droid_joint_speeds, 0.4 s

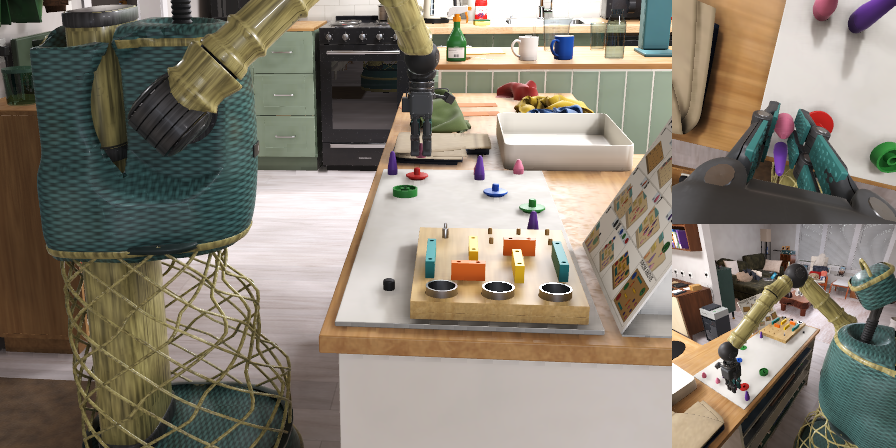R joints 135 -14 52 96 -36 -50 75, 570 300 75, 0 0 -100, -3 -100 0, 22. Torso joints 506. Base. Camera 577 -1916 562, -10 95 -30, 100 10 -2

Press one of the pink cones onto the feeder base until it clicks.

[0.05, 0.33, -0.14, 0.28, -0.12, 0.07, -0.12, 1.00, 0.000, 0.000, 0.000, 0.000]
